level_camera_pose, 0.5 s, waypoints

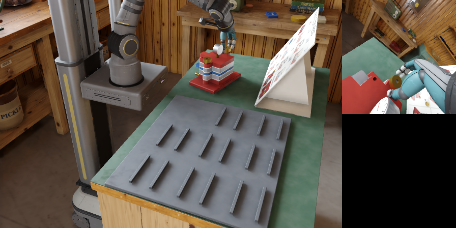R 225 534 1300, 0 100 0, 59 0 81, 44, tips 12 11 104, 18 68 105, 3 67 105. Base. Camera 657, 0 55 84, 100 1 0
R556634575500600500559500581044t500500500i500500500m500500500 B500500500

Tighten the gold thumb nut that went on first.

R556634575500600500542500591044i501500500
